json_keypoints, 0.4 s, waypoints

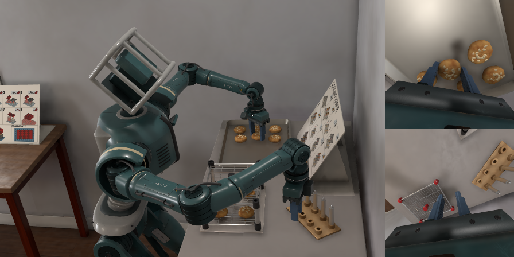R 552 -241 181, 0 0 -100, 28 96 0, 29. L 401 458 30, 0 0 -100, -71 71 0, 52. Base. Camera 539 -1399 1127, -19 85 -49, 98 16 -11
{"right": {"points": [552.0, -241.2, 301.2, 544.7, -264.6, 181.3, 558.3, -218.0, 181.2]}, "left": {"points": [400.8, 458.2, 149.9, 375.5, 483.7, 29.8, 426.5, 432.5, 29.9]}, "base": [0.0, 0.0, 0.000]}

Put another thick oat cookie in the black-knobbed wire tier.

{"right": {"points": [551.9, -242.5, 301.3, 544.6, -265.4, 181.2, 558.3, -218.8, 181.3]}, "left": {"points": [397.5, 417.2, 209.9, 372.3, 442.1, 89.8, 422.5, 391.9, 89.9]}, "base": [-0.2, -0.1, 0.000]}
